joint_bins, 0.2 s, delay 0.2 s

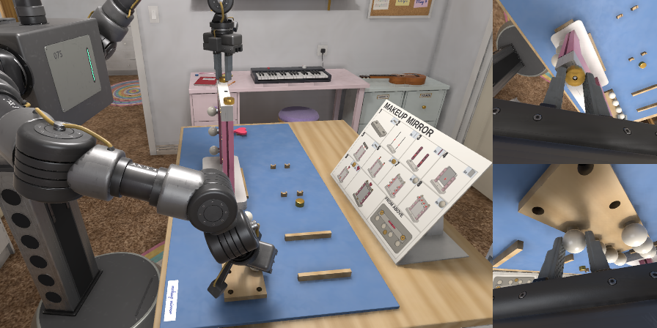R joints 82 41 -103 54 -50 34 41, 645 -352 846, 17 55 -82, -95 31 0, 29. L joints 137 8 -130 95 -55 45 55, 511 117 1135, 0 -1 -100, 87 -49 0, 25. Torso joints 712. Base. Camera 672 -888 1386, -8 87 -48, 100 9 0

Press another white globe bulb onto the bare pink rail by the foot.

133 131 130 134 124 126 130 0 128 128 128 129 128 128 128 1 128 128 128 128
